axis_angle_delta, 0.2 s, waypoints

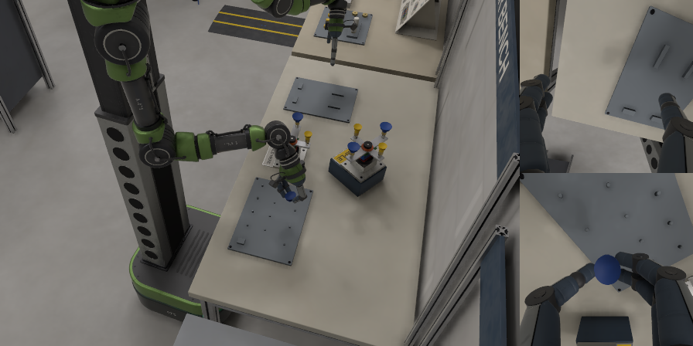R 465 -73 116, 1 0 -100, -89 45 -1, 21, tips 0 -19 144, 12 19 146, -12 19 146. L 392 679 142, 0 0 -100, 30 -96 0, 126, tips 0 75 146, 12 -74 146, -12 -74 146. Base. Camera 709 -1020 1374, -22 61 -76, 94 35 1

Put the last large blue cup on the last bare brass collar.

right position: -2.4 5.9 3.5; rotation: 0.05 0.21 0.98 3.6; gripper: 0.6; thumb: 0.0 1.4 -0.5; index: 0.0 -1.2 -0.4; middle: 0.0 -1.2 -0.4
left position: 0.0 0.0 0.0; thumb: 0.0 0.0 0.0; index: 0.0 0.0 0.0; middle: 0.0 0.0 0.0
base: 0.0 0.0 0.0
